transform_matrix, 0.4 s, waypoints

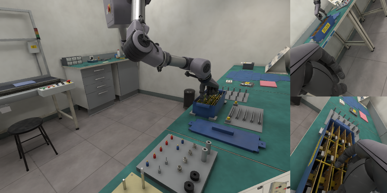R 323 -405 98, -2 -1 -100, 96 27 -2, 32, tips 15 14 124, 23 78 125, 5 44 74, -11 40 66, -27 38 59. L 407 324 133, 5 -9 -99, 10 99 -9, 8, tips 15 -35 124, 21 -58 125, 5 -58 125, -11 -40 66, -27 -38 59. Base. Camera -273 -985 427, 34 87 -36, 92 -39 -6
right matrix: -0.271 0.962 -0.019 0.323 0.963 0.271 -0.008 -0.405 -0.002 -0.020 -1.000 0.098; gripper: 0.032; thumb: 0.015 0.014 0.124; index: 0.023 0.078 0.125; middle: 0.005 0.044 0.074; ring: -0.011 0.040 0.066; little: -0.027 0.038 0.059
left matrix: -0.994 0.103 0.047 0.407 0.098 0.991 -0.094 0.324 -0.056 -0.089 -0.994 0.133; gripper: 0.008; thumb: 0.015 -0.035 0.124; index: 0.021 -0.058 0.125; middle: 0.005 -0.058 0.125; ring: -0.011 -0.040 0.066; little: -0.027 -0.038 0.059
base: 0.000 0.000 0.000

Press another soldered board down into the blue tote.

right matrix: -0.271 0.962 -0.019 0.322 0.963 0.271 -0.008 -0.405 -0.002 -0.020 -1.000 0.095; index: 0.023 0.079 0.126; middle: 0.005 0.044 0.075
left thumb: 0.015 -0.036 0.124; index: 0.021 -0.059 0.125; little: -0.028 -0.038 0.059
